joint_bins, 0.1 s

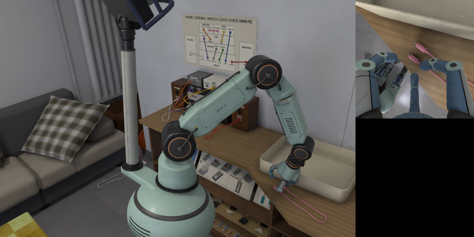R joints 41 42 110 -141 -38 -152, 343 -228 41, 8 33 -94, -23 -91 -34, 42, tips 0 -48 141, 17 10 132, -17 9 132. Torso joints 277. Base. Camera -664 -674 923, 62 64 -45, 69 -72 -7

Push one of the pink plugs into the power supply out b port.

127 129 128 129 129 127 74 128 128 128 128 128 128 128 128 128 128 128 128 128
